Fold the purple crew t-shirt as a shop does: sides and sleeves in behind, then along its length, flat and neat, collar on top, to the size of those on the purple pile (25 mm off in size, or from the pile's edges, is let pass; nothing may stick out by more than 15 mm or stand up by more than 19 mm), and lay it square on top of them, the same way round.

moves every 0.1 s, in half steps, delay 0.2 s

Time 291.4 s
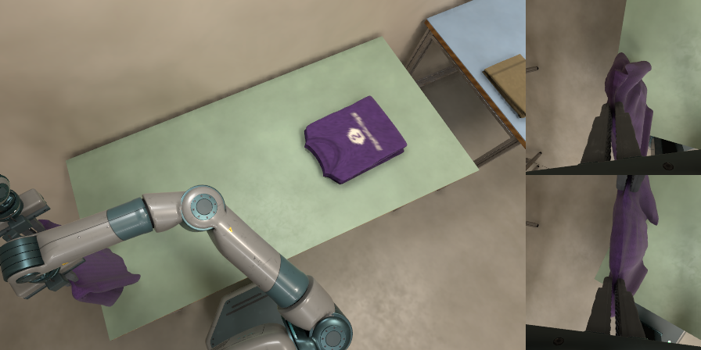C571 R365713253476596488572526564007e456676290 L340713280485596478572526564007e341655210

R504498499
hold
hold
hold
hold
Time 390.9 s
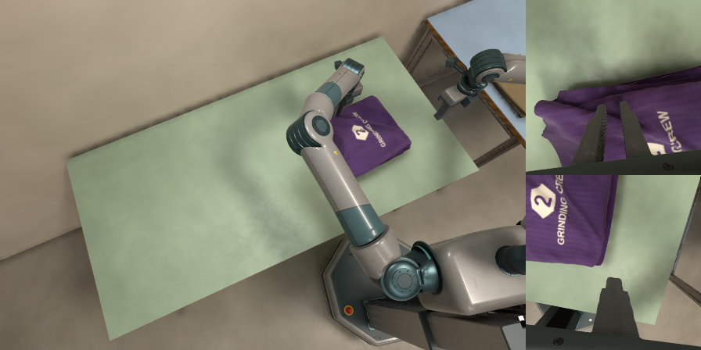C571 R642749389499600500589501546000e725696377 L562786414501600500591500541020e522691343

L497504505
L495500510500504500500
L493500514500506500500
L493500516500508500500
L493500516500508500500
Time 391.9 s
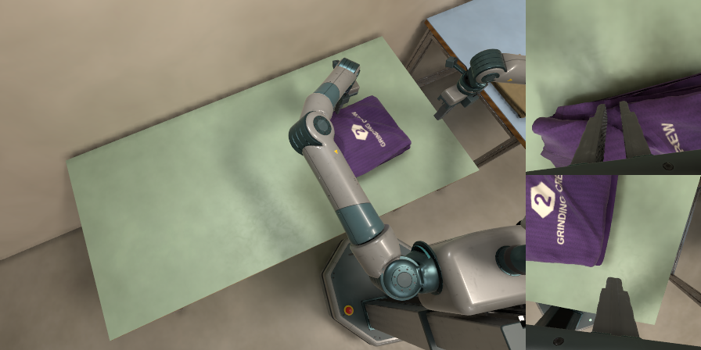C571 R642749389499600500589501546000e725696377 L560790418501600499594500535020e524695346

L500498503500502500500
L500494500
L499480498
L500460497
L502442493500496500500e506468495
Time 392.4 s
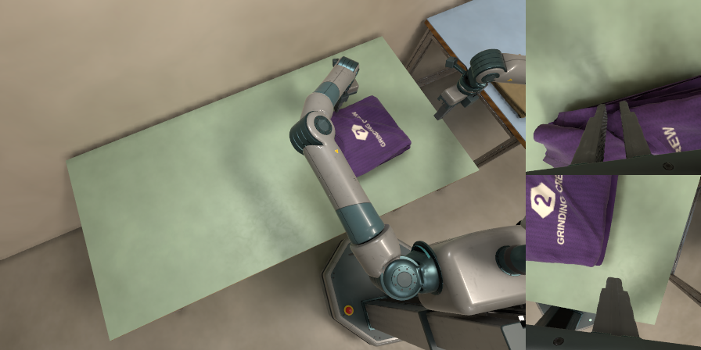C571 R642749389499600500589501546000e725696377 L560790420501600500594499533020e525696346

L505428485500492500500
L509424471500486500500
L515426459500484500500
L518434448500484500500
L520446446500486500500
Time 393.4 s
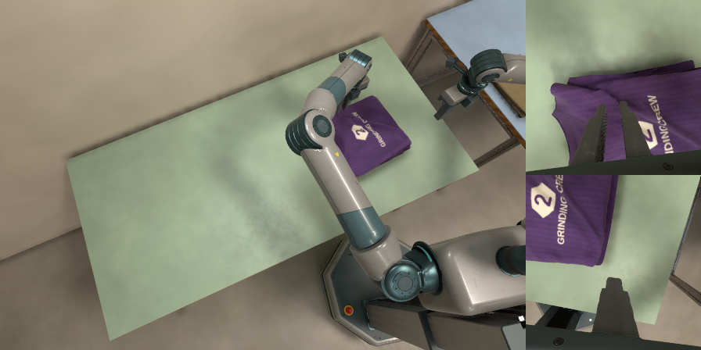C571 R642749388499600500589501546000e725696377 L563771411500600501590499543020e521681339

hold
L511498501500498500505
L525498508
L540502516
L549504521500498500500
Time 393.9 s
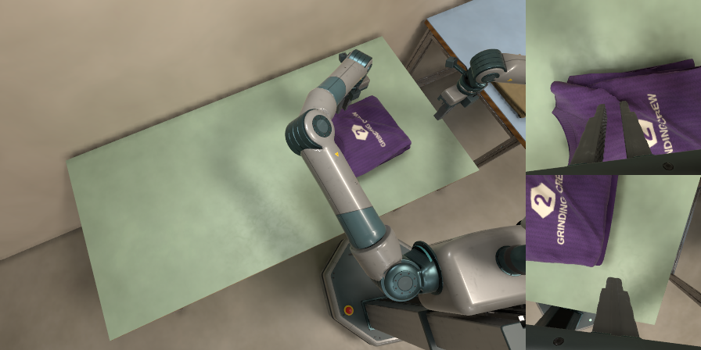C571 R642749388499600500589501546000e725696377 L564771410500600500590499544025e521681339

L559510523500498500500
L565516526500496500500
L569522528
L571526531
L571530531500498500500
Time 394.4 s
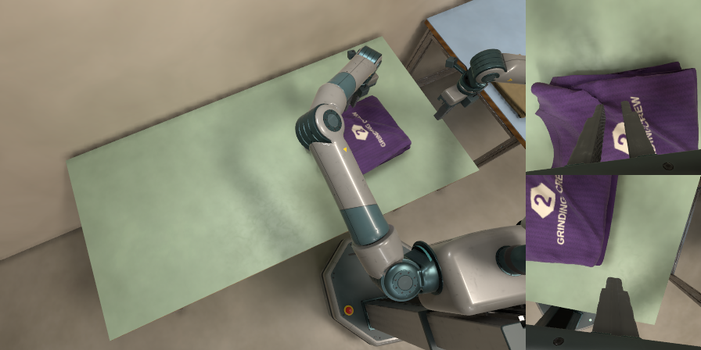C571 R642749389499600500589501546000e725696377 L571772414500600500589500545025e529682344

L571536531
L566542528502498499500
L556550523
L538552517
L521554509e528536518
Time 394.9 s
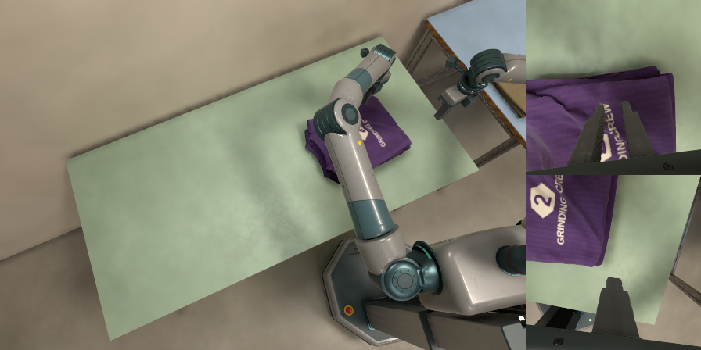C571 R642749389499600500589501546000e725696377 L585778420500600499588500547025e541688352

L507550502
L502544499
L500528497
L500516497
hold
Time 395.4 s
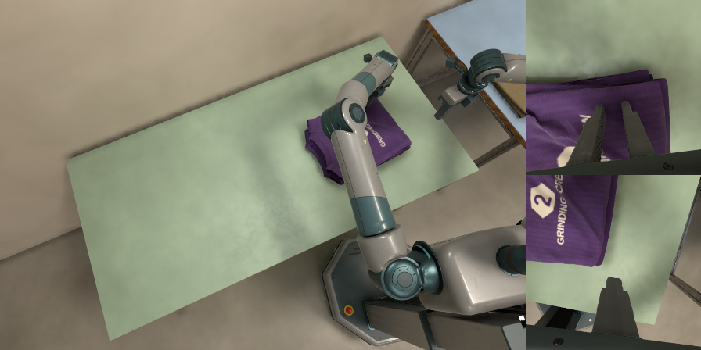C571 R642749389499600500589501546000e725696377 L591789423501600500588499547025e546694355

hold
hold
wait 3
L502498499
L504498502
L508498503
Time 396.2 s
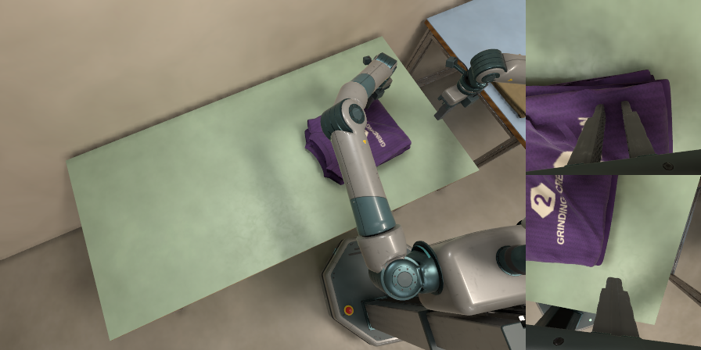C571 R642749389499600500589501546000e725696377 L591791423501600500588499547025e546695355

L512498508
L516498510
L519500513
L520498514
L523498515
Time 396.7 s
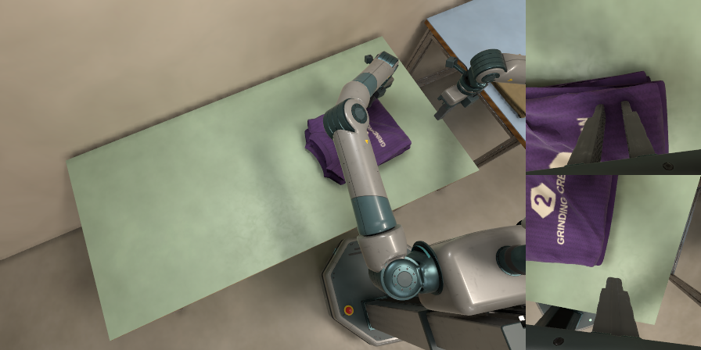C571 R642749389499600500589501546000e725696377 L593791425501600500588499547025e548696356

L520498514
L518498511
L513500510
L510500505
L505500503
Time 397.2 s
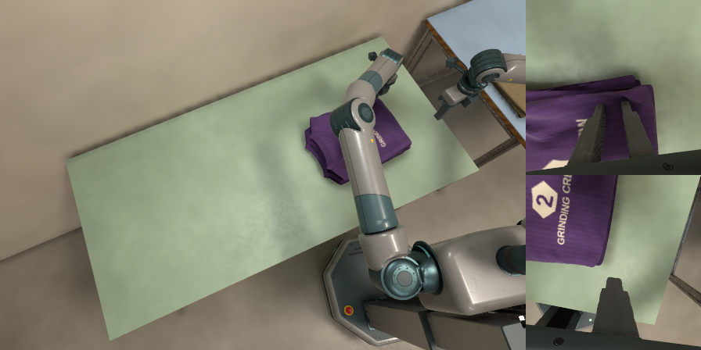C571 R642749389499600500589501546000e725696377 L597791428501600500588500547025e553698358

L503498500
hold
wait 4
L510492502
L516484507
L525472510
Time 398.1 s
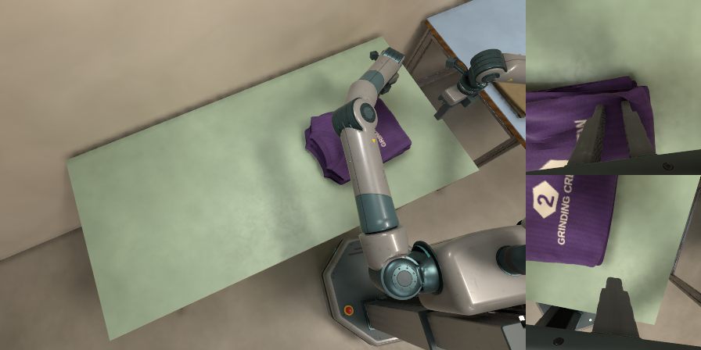C571 R642749389499600500589501546000e725696377 L598791429501600500588499547025e555699358

L525464510
L516454507
L508446501
L498440494
L494434490
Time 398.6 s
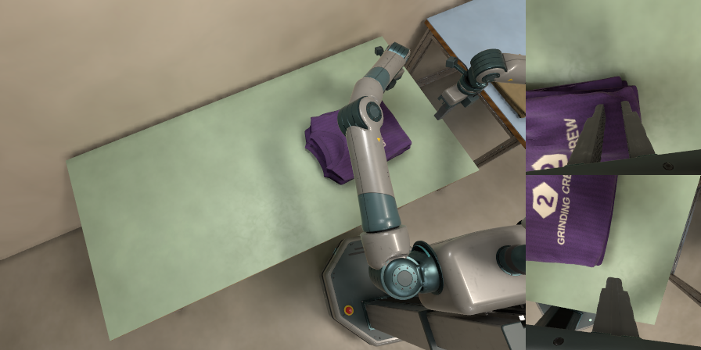C571 R642749389499600500589501546000e725696377 L602787431501600500588499547025e559698359

L486434486
L482438482500500500475
L471440475
L464444470
L455446465
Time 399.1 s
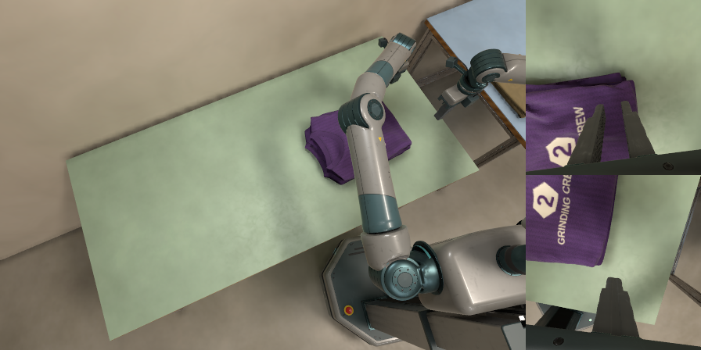C571 R642749389499600500589501546000e725696377 L601776430501600500588499547025e557691357

L449452462
L447458459
L447464459
L448472463
L449480465e456480477
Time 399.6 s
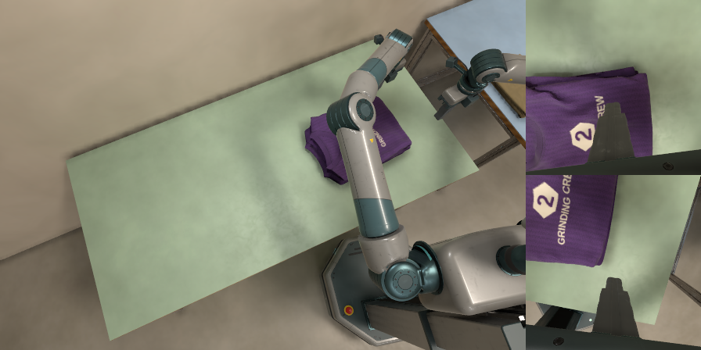C571 R642749389499600500589501546000e725696377 L593765424501600501588499547000e547682352

L453486466
L454488468
L458492470
L462494474
L473496481
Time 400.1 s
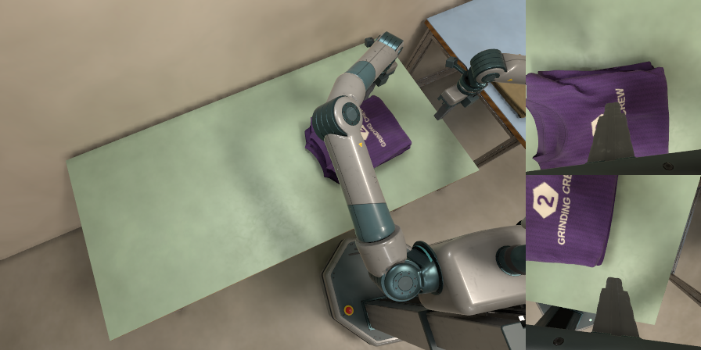C571 R642749389499600500589501546000e725696377 L583761417501600500588499547000e537677346

hold
hold
hold
hold
L473498484
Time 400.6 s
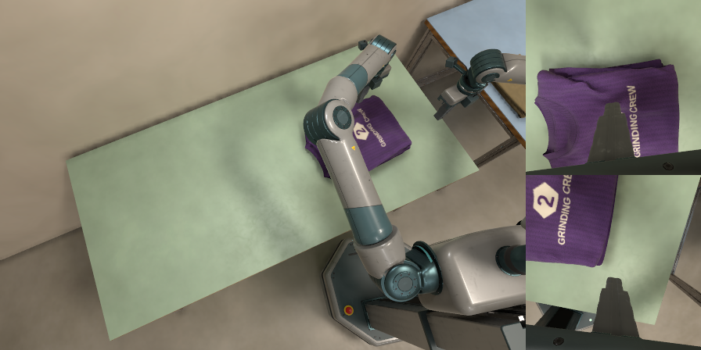C571 R642749388499600500589501546000e725696377 L578761414501600500588499547000e532676343

L448498470
L425498459
L420498455
L439500465
hold
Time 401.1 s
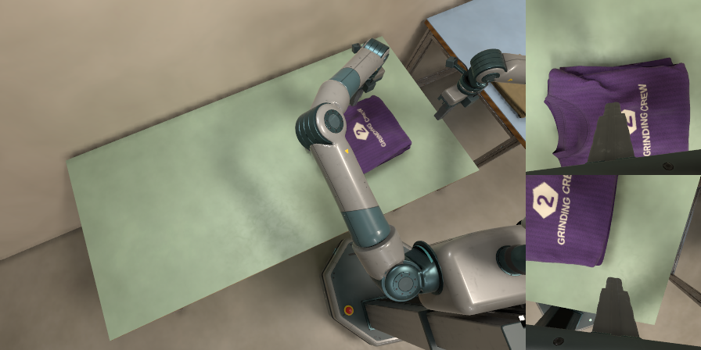C571 R642749389499600500589501546000e725696377 L571760410501600500588499547000e527675340

L487500490
hold
hold
hold
hold
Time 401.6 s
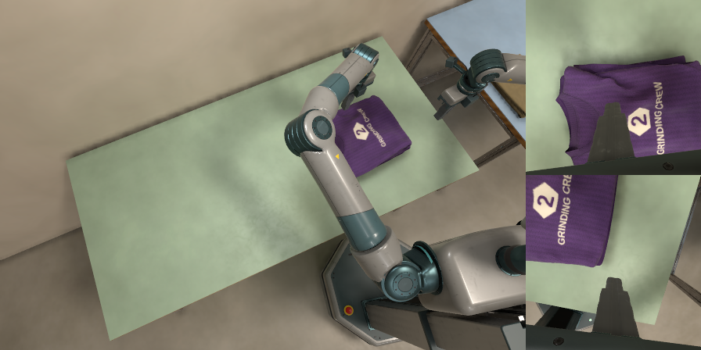C571 R642749389499600500589501546000e725696377 L565761407501600500588499547000e520675336

hold
L493502498
L483510499
L470520499
L462528498
L453536498
L451544497
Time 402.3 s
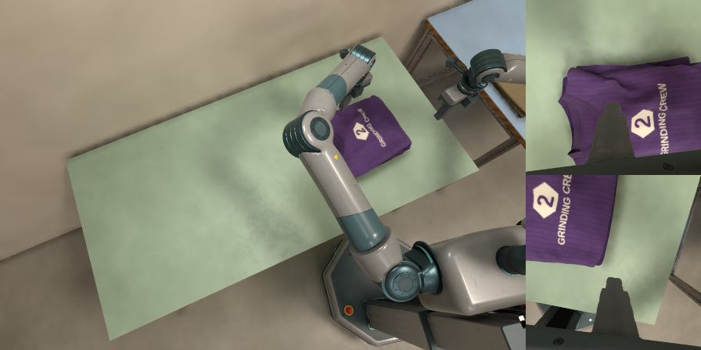C571 R642749389499600500589501546000e725696377 L563762407501600500588499547000e519676335

L449552499
L452558499e481534503
L456566498
L463568500
L470570499
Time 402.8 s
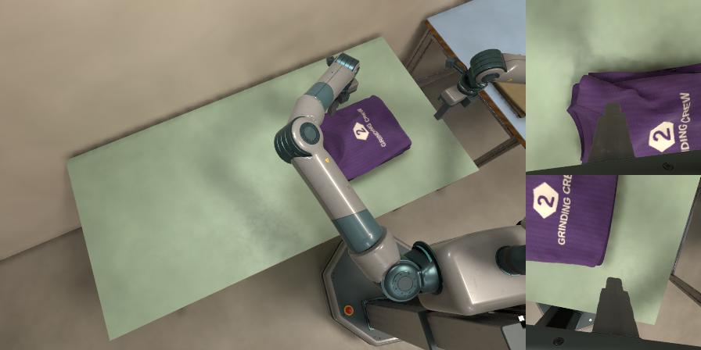C571 R642749388499600500589501546000e725696377 L553772407501600500588499547000e514682334

L479572500
L487566498
L496560498
L499548498
L500538497
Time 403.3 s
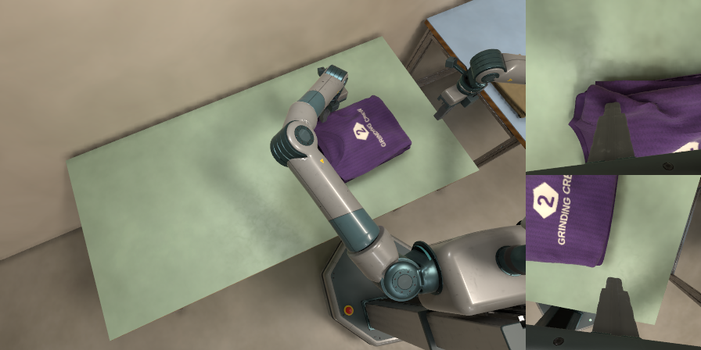C571 R642749389499600500589501546000e725696377 L548786407501600500588499547000e511689335

L500524497
hold
L500508497
hold
hold
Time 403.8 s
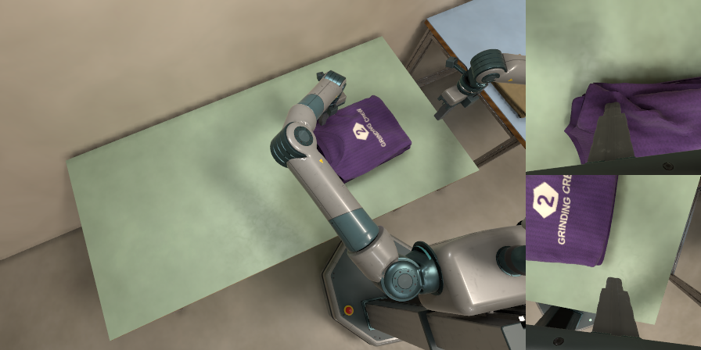C571 R642749388499600500589501546000e725696377 L548791407501600500588499547000e511692336

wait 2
L500506494
hold
L502506493
L502504490
L505504488
L507504486
L507504484
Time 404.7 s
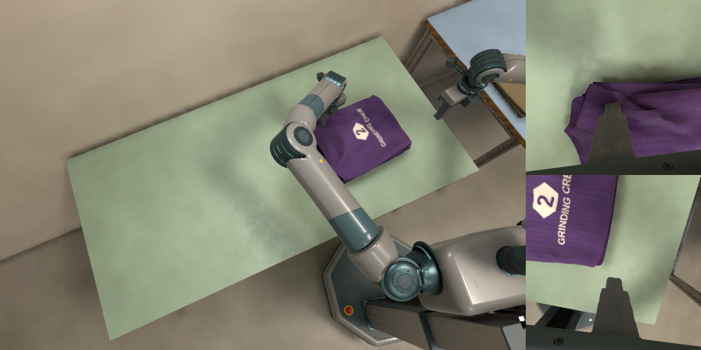C571 R642749388499600500589501546000e725696377 L548791407501600501588499547000e511692336

L507504484
L507504484e496516501
L507504484e493522501
L507504484e493522501
L509504482
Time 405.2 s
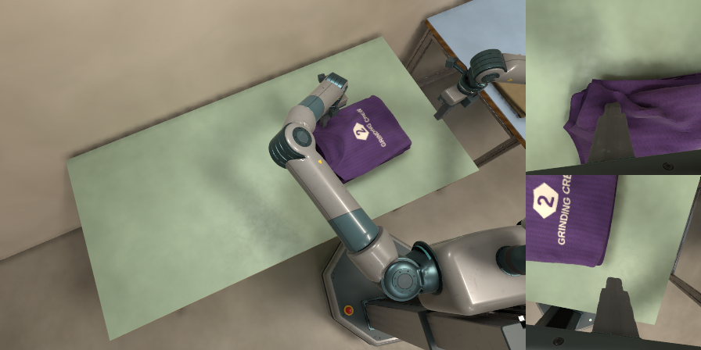C571 R642749388499600500589501546000e725696377 L549791405501600501588499547000e510692335

L509504482
L507504484
L507504484
L507504486
L507504486
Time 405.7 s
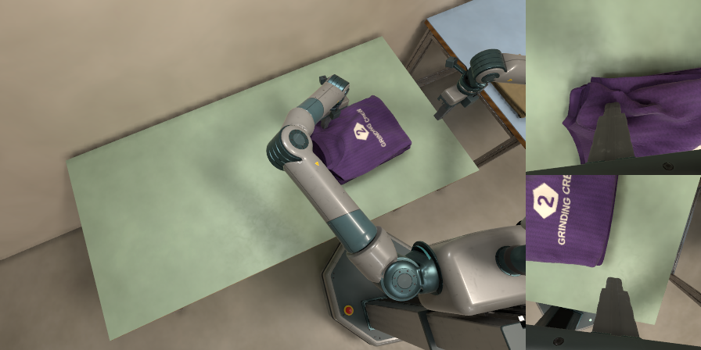C571 R642749388499600500589501546000e725696377 L550791403500600501588499547000e508693334

L505504488
hold
hold
hold
hold
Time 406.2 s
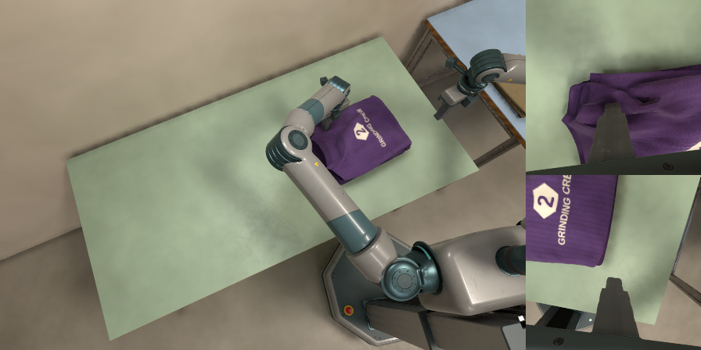C571 R642749388499600500589501546000e725696377 L551791402501600501588499547000e508693334

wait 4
L503496495
L502488496
L502478496
L502468496
L502458499
L502450499
L504448499
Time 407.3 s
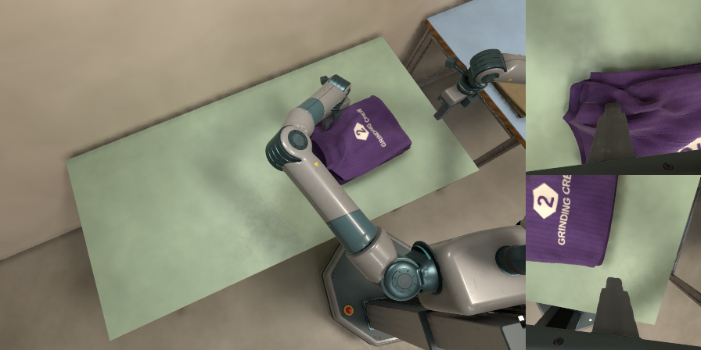C571 R642749389499600500589501546000e725696377 L551789402501600500588499547000e508692333

L506446500
L510446502
L514442504
L520444504
L525444505
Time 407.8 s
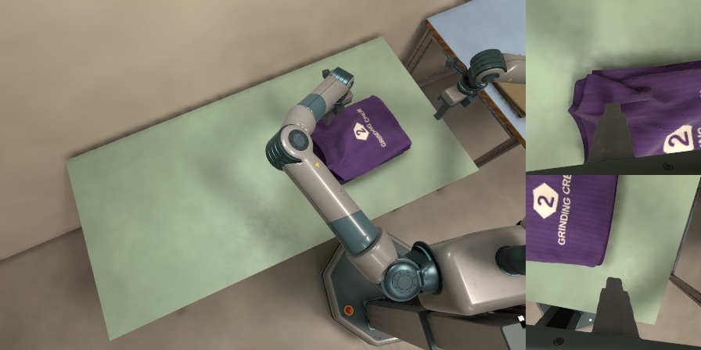C571 R642749388499600500589501546000e725696377 L551780402501600500588499547000e508687332

L529448507
L533450508
L538454510
L539456512
L536462511
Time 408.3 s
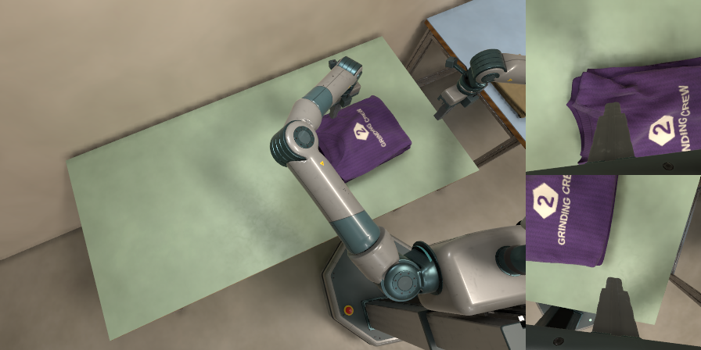C571 R642749388499600500589501546000e725696377 L556770404501600500588499547000e511683333

L535466510
L532472507
L526476506
L518484503
hold
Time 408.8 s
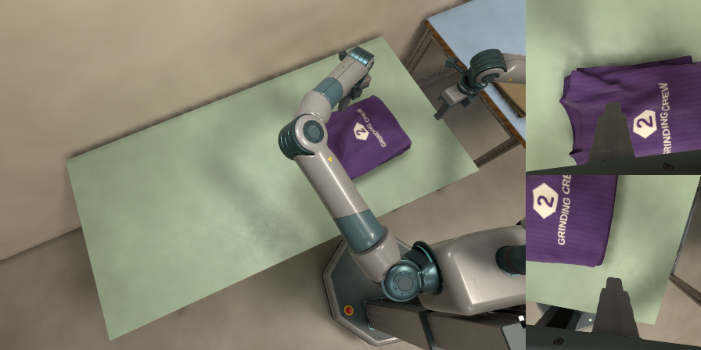C571 R642749389499600500589501546000e725696377 L563762406501600500588499547000e517679335

hold
hold
hold
L507498502e513498510
L515498505
L525498510
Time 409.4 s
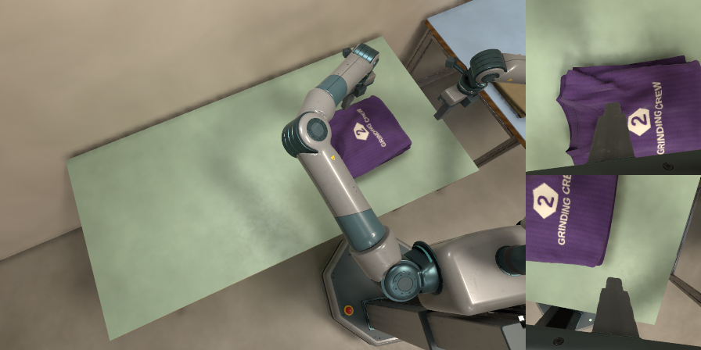C571 R642749388499600500589501546000e725696377 L565761407501600500588499547000e518679336

L533498514
L541498517
L544498521
L544498521
L540498519
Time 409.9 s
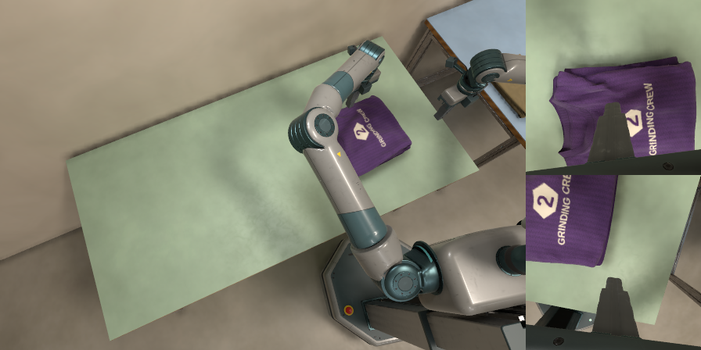C571 R642749389499600500589501546000e725696377 L570761410501600500588499547000e523678339

L536498517
L529498512
L519498507
hold
L504498499
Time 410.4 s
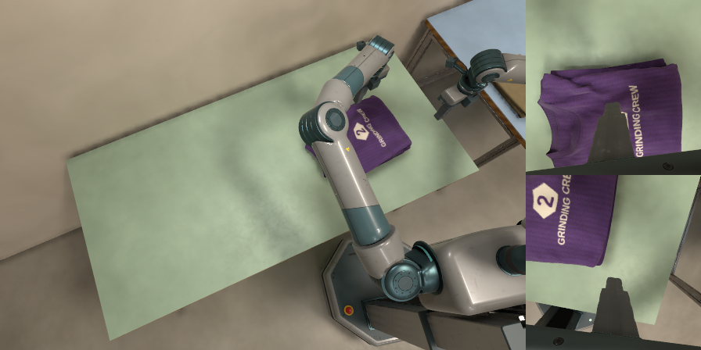C571 R642749389499600500589501546000e725696377 L577761413501600500588499547000e529679343

L502498499
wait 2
L497500497
L492504497
L484508493
L477514491
L471518488
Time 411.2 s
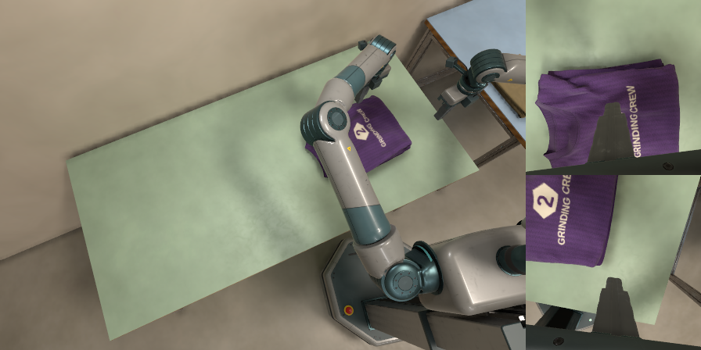C571 R642749389499600500589501546000e725696377 L578761414501600500588499547000e530679344

L468524488
L464530486
L461536486
L460540487
L461542488
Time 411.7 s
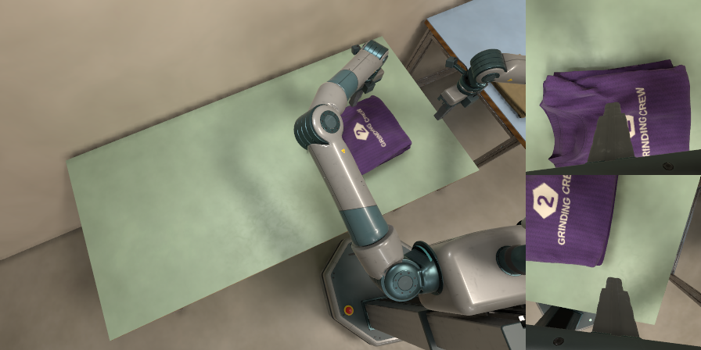C571 R642749388499600500589501546000e725696377 L573765412501600500588499547000e526681342

L464546489
L468550488
L472552489
L477552491
L484550493e495528507
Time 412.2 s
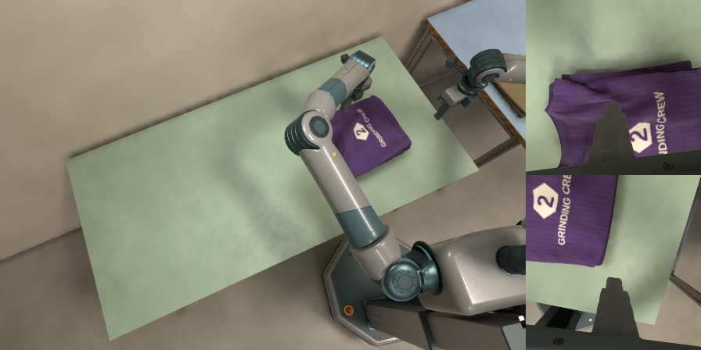C571 R642749388499600500589501546000e725696377 L566773410501600500588499547000e520685340

L488550495e498526507
L492546497
L495542497
L497538497
L497534497
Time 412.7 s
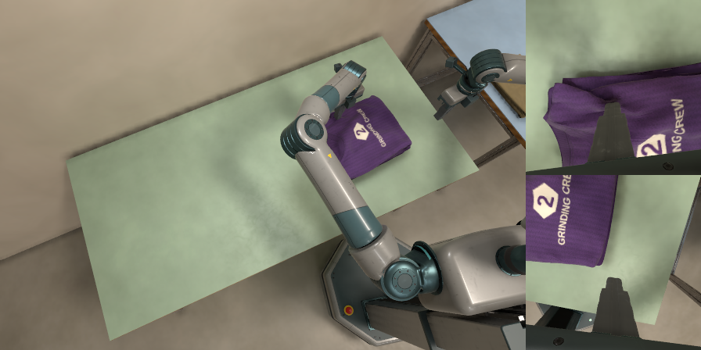C571 R642749389499600500589501546000e725696377 L562784409501600500588499547000e518690341

L499526498
L499518498
hold
hold
L500502497
